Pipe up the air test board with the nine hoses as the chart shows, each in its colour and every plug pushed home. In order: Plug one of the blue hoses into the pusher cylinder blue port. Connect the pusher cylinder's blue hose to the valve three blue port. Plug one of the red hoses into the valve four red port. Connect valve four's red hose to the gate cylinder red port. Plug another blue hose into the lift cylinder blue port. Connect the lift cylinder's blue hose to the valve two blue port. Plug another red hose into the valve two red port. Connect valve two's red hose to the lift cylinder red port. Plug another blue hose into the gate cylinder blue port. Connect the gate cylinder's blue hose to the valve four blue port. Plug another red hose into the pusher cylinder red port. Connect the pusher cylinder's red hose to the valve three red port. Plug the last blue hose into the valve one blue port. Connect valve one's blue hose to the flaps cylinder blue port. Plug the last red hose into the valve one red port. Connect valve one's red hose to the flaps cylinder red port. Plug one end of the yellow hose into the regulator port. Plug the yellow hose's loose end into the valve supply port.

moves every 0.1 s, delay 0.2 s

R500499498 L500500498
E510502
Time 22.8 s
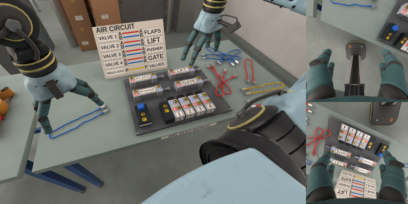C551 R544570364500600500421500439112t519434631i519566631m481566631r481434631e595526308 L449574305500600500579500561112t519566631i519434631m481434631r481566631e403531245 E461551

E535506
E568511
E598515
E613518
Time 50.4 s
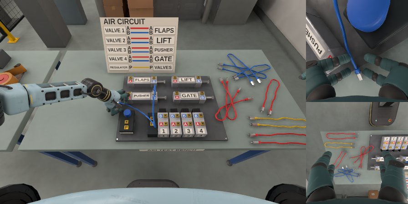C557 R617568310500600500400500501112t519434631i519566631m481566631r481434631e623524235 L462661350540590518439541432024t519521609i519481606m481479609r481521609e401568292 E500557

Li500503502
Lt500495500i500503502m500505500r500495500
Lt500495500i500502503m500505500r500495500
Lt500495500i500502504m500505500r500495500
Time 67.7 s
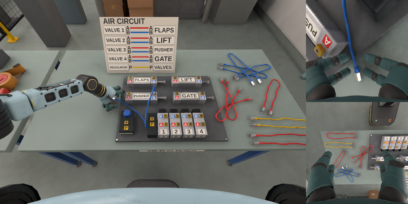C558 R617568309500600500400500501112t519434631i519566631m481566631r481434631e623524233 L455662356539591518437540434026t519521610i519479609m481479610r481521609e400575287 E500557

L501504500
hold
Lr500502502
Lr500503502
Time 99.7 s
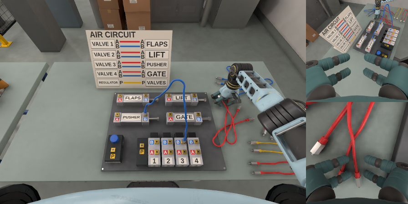C558 R596665353500599486400499493028t519478610i519521609m481521609r481480608e587584289 L406559317560566544549513414026t519521609i519479609m481479609r481521609e379530216 E500557

R502502499496500499500t500506499i500495500m500495500r500504501
Rt500505500i500495500m500495500r500504501
Rt500505500i500495500m500495500r500504501
Rt500505500i500495500m500495500
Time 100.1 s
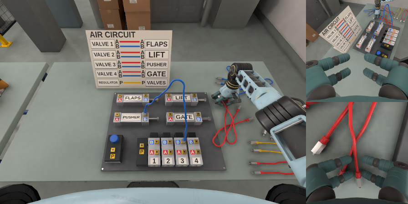C558 R596665353501599484400500493017t519483609i519517609m481517609r481485608e584583291 L406559317560566544549513414026t519521609i519479609m481479609r481521609e379530216 E500557

Rt500505500i500495500m500495501r500503502
Rt500505500i500495500m500501500r500498502
Rt500505500i500495500
R500502498t500505500i500495500
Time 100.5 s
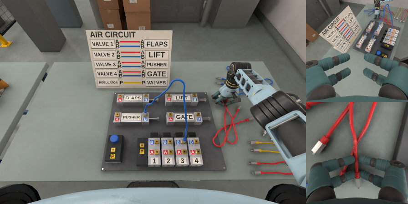C558 R596665353501598483400500493006t519489609i519511609m481512609r481489608e582582293 L406559317560566544549513414026t519521609i519479609m481479609r481521609e379530216 E500557

Rt500506499i500494499
Rt500503497i500496497m500497499r500502500
Rt500506494i500491492m500491495r500508496
Rt500510491i500486488m500486491r500512492
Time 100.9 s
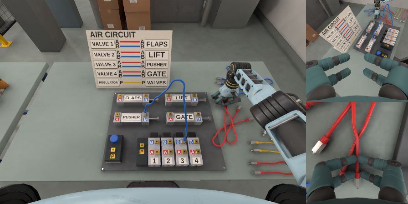C558 R596665353502598483400500493000t519493611i519509611m481513609r481488608e581581293 L406559317560566544549513414026t519521609i519479609m481479609r481521609e379530216 E500557

Rt500511491i500485487m500486490r500512492
hold
Rt500510492m500488491
hold
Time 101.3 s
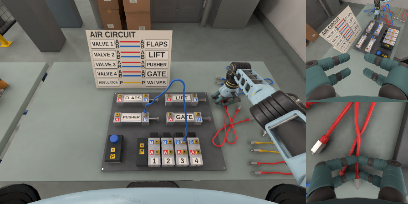C558 R596665353501598482400500493000t519493610i519508609m481510608r481490606e581581293 L406559317560566544549513414026t519521609i519479609m481479609r481521609e379530216 E500557

hold
R501489497
R501476496500499500500
R502464493502495501500t500509493i500487490m500491494r500509494
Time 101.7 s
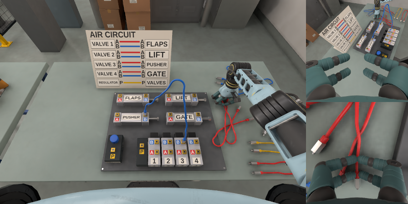C558 R596665353501598482400500493000t519493610i519508609m481510608r481490606e581581293 L406559317560566544549513414026t519521609i519479609m481479609r481521609e379530216 E500557

R503457491505488501500t500509492i500486489m500490493r500510493
R503452487509475503500r500511492e548499465
R503448485512463505500t500510492i500485488m500490492e548494461
R502445483513456509500
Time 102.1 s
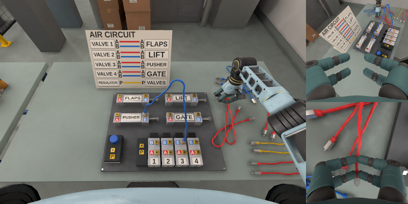C558 R596655351502599485401500487000t519493610i519508609m481509607r481491607e594583285 L406559316560566544549513414026t519521609i519479609m481479609r481521609e379530216 E500557

R502442483512454512500
R500441483512455514500
R499441483513456516500
R498442483515458518500
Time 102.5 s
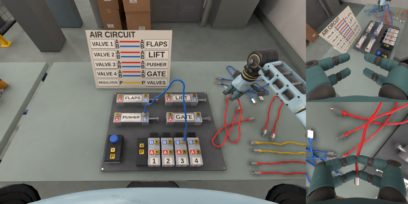C558 R596637347498600501417498444000t519494610i519508609m481509607r481491607e610580271 L406559317561566544549513414026t519521609i519479609m481479609r481521609e379530216 E500557

R497442484517460519500
R496441484521463520500m500489492
R495441484524465520500
R495440484528468520500
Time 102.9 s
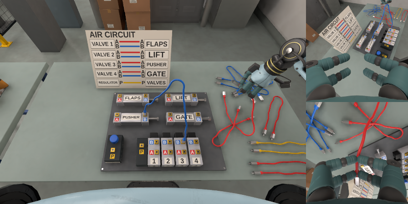C558 R595618342476596512455499411000t519494609i519508609m481509607r481491607e620571260 L406559317561566544549513414026t519521609i519479609m481479609r481521609e379530216 E500557

R494440483530470519500
R491440484533473518500e511420462
R490441485534478516500e502413467
R492441486536483514500e495427466
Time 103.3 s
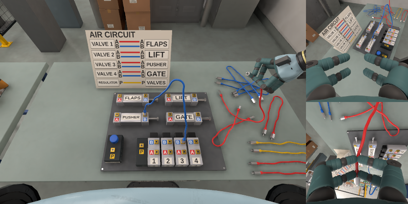C558 R593598337448582525490523403000t519494609i519508609m481509608r481491607e626559247 L406559317560566544549513414026t519521609i519479609m481479609r481521609e378530216 E500557

R495440486538488513500
R497439484539491511500r500512491
R497439482539493510500
R497439481538496508500
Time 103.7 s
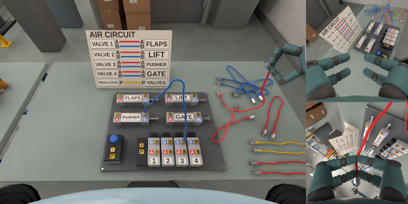C558 R589577333429558540505561421000t519494609i519508609m481508607r481491607e626533235 L406559317560566544549513414026t519521609i519479609m481479609r481521609e379530217 E500557

R496439481537498507500
R496439481536500505500
R495439480535501503500
R496445481531502502500
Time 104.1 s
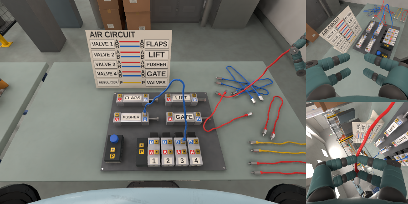C558 R588556328423530556502590456000t519494609i519508609m481508608r481491608e623530222 L406559317560566544549513414026t519521609i519479609m481479609r481521609e378530217 E500557

R497452482526502501500
R498467487517502501500
R499483493509501501500
Rm500489491
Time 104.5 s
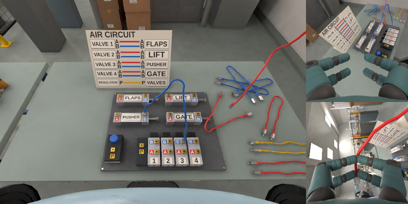C558 R587536322424506564500600491000t519494609i519507609m481509608r481491608e620533211 L406559317560566544549513414026t519521609i519479609m481479609r481521609e379530217 E500557

hold
hold
R499499499501499500500
hold
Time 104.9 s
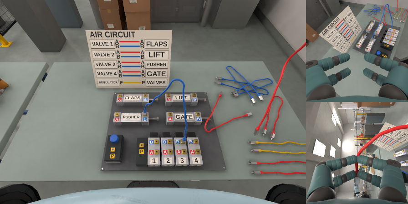C558 R586532321424501565500600499000t519494609i519507609m481509608r481491608e620534209 L406559317560566544549513414026t519521609i519479609m481479609r481521609e378530217 E500557

hold
R500500499500500500500
hold
hold
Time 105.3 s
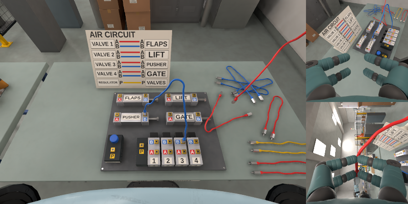C558 R586531321424500565500600500000t519494609i519507609m481509608r481491608e620534209 L406559317560566544549513414026t519521609i519479609m481479609r481521609e378530217 E500557

hold
hold
hold
hold
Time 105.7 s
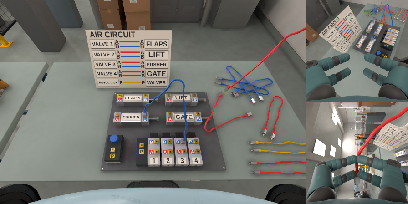C558 R586532321424500565500600499000t519494609i519507609m481509608r481491608e620534209 L406559317560566544549513414026t519521609i519479609m481479609r481521609e378530217 E500557

hold
hold
hold
hold
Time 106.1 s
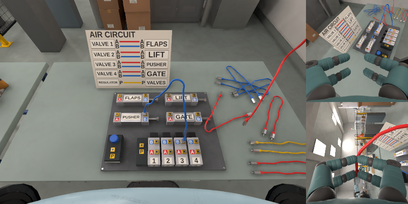C558 R586532321424500565500600499000t519494609i519507609m481509608r481491608e620534209 L406559317560566544549513414026t519521609i519479609m481479609r481521609e378530217 E500557

hold
hold
hold
hold
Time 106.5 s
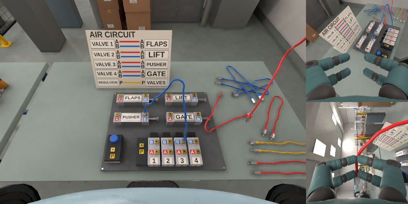C558 R586532321424500565500600499000t519494609i519507609m481509608r481491608e620534209 L406559317560566544549513414026t519521609i519479609m481479609r481521609e378530217 E500557

hold
hold
hold
hold
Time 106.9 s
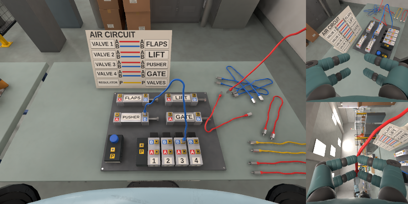C558 R586532321424500565500600499000t519494609i519507609m481509608r481491608e620534209 L406559317560566544549513414026t519521609i519479609m481479609r481521609e378530217 E500557

hold
hold
hold
hold
